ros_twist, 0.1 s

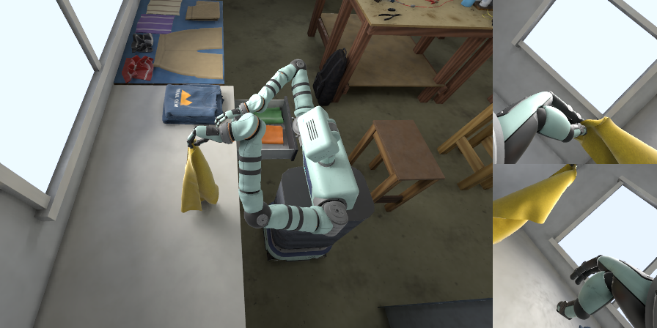R 516 -269 1013, 56 15 -82, 79 21 58, 42, tips 13 12 104, 18 66 105, 4 67 105. L 613 34 1280, 58 0 -82, -82 0 -58, 0, tips 14 -32 105, 18 -43 106, 3 -40 106. Base. Camera 514 522 1932, -9 -53 -85, -100 7 6

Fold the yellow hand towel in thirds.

right_twist: {linear: {x: 0.000, y: 0.000, z: 0.000}, angular: {x: 0.00, y: 0.00, z: 0.00}}
right_gripper: {position: 0.042}
right_thumb: {thumb_x: 0.000, thumb_y: 0.000, thumb_z: 0.000}
right_index: {index_x: 0.000, index_y: 0.000, index_z: 0.000}
right_middle: {middle_x: 0.000, middle_y: 0.000, middle_z: 0.000}
left_twist: {linear: {x: 0.000, y: 0.000, z: 0.000}, angular: {x: 0.00, y: 0.00, z: 0.00}}
left_gripper: {position: 0.000}
left_thumb: {thumb_x: 0.000, thumb_y: 0.000, thumb_z: 0.000}
left_index: {index_x: 0.000, index_y: 0.000, index_z: 0.000}
left_middle: {middle_x: 0.000, middle_y: 0.000, middle_z: 0.000}
cmd_vel: {linear: {x: 0.000, y: 0.000}, angular: {z: 0.00}}
